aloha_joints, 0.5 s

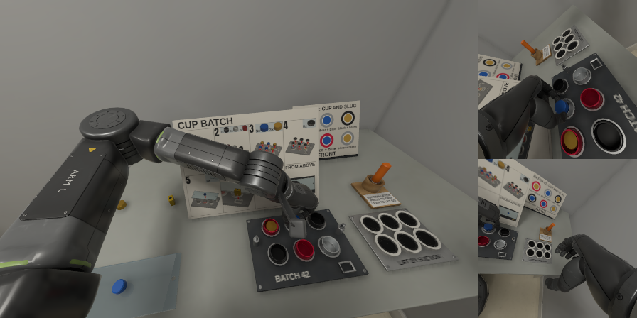R joints 145 78 -74 129 -72 108 -125, 300 -303 303, 0 0 -100, 100 0 0, 60, tips 15 10 124, 21 85 126, 4 85 125, -12 85 122, -27 83 111. L joints 109 27 -100 120 69 -53 47, 409 -40 51, 1 0 -100, -56 83 0, 16, tips 16 -24 124, 15 -65 125, 7 -45 62, -10 -43 56, -22 -41 51. Torso joints 190. Base. Camera 155 25 461, 72 25 -65, 29 -96 -5
[1.903, 0.477, -1.743, 2.097, 1.199, -0.919, 0.814, 0.16, 0.016, -0.024, 0.124, 0.015, -0.065, 0.125, 0.007, -0.045, 0.062, -0.010, -0.043, 0.056, -0.022, -0.041, 0.051, 2.535, 1.353, -1.285, 2.252, -1.249, 1.889, -2.186, 0.63, 0.015, 0.010, 0.124, 0.021, 0.085, 0.126, 0.004, 0.085, 0.125, -0.012, 0.085, 0.122, -0.027, 0.083, 0.111, 0.190, 0.000, 0.000, 0.000]

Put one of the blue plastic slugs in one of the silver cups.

[1.908, 0.477, -1.738, 2.097, 1.208, -0.923, 0.811, 0.26, 0.015, -0.017, 0.125, 0.015, -0.073, 0.126, 0.007, -0.045, 0.064, -0.011, -0.043, 0.057, -0.021, -0.041, 0.052, 2.535, 1.353, -1.285, 2.252, -1.249, 1.889, -2.186, 0.63, 0.015, 0.009, 0.124, 0.021, 0.084, 0.126, 0.004, 0.085, 0.125, -0.012, 0.085, 0.122, -0.028, 0.087, 0.109, 0.190, 0.000, 0.000, 0.000]
